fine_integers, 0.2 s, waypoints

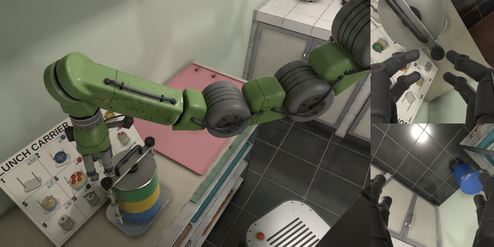R 409 -397 201, 0 0 -100, 42 91 0, 126, tips 18 -74 147, 18 74 147, -18 74 147, -18 -74 147. L 295 719 305, 0 1 -100, -96 28 0, 36, tips 19 26 147, 18 -26 147, -18 -26 146, -18 26 146. Base. Camera -148 760 859, 59 -37 -72, -53 -85 0
40934,-39685,20073,-6813,-30658,-22,12610,1842,-7385,14667,1842,7368,14672,-1842,7368,14672,-1842,-7367,14672,29509,71853,30492,-18782,25104,130,3610,1888,2644,14682,1842,-2567,14659,-1842,-2563,14646,-1842,2560,14628,0,0,0

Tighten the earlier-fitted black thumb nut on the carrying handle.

40932,-39679,20081,-6813,-30660,-28,12610,1842,-7381,14669,1842,7362,14675,-1842,7362,14675,-1842,-7362,14675,29954,70605,30569,-16759,26506,117,3641,1888,2628,14679,1842,-2556,14665,-1842,-2527,14642,-1842,2571,14622,16,-8,-2
